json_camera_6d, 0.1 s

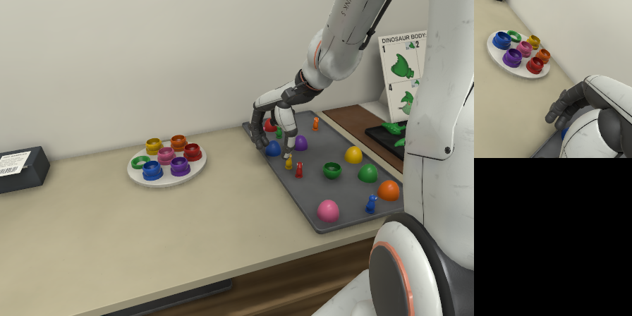R 95 -29 802, 5 83 55, -65 -39 65, 59, tips 21 26 177, 34 106 178, 9 106 178, -14 57 94, -30 56 84. Base. Camera 521, -6 -84 -55
{"arm": {"position": [0.095, -0.029, 0.802], "rotation": [-0.755, 0.392, -0.525, -0.654, -0.393, 0.647], "gripper": 0.059, "thumb": [0.021, 0.026, 0.177], "index": [0.034, 0.106, 0.178], "middle": [0.009, 0.106, 0.178], "ring": [-0.014, 0.057, 0.094], "little": [-0.030, 0.056, 0.084]}, "base": [0.000, 0.000, 0.000]}

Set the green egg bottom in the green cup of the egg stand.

{"arm": {"position": [0.150, -0.028, 0.797], "rotation": [-0.755, 0.394, -0.524, -0.653, -0.382, 0.654], "gripper": 0.059, "thumb": [0.021, 0.026, 0.177], "index": [0.034, 0.106, 0.178], "middle": [0.009, 0.106, 0.178], "ring": [-0.014, 0.057, 0.094], "little": [-0.030, 0.055, 0.084]}, "base": [0.000, 0.000, 0.000]}
